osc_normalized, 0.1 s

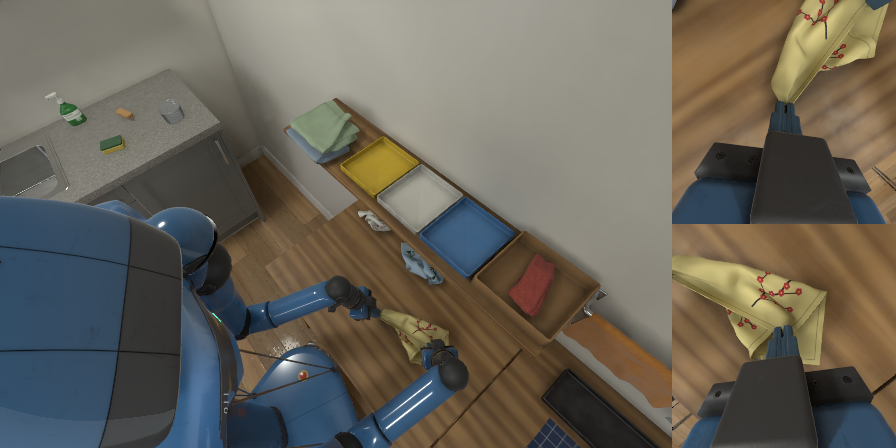R 536 -60 44, 17 42 -89, 93 -36 0, 2. L 432 112 43, 41 -24 -88, -50 -87 0, 2. Base. Camera 260 -185 1138, 15 52 -84, 91 -41 -9

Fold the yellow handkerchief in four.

[-0.006, -0.005, 0.082, 0.034, -0.017, -0.006, 1.00, 0.008, -0.002, 0.078, 0.000, 0.000, 0.000, 1.00, 0.000, 0.000, 0.000]
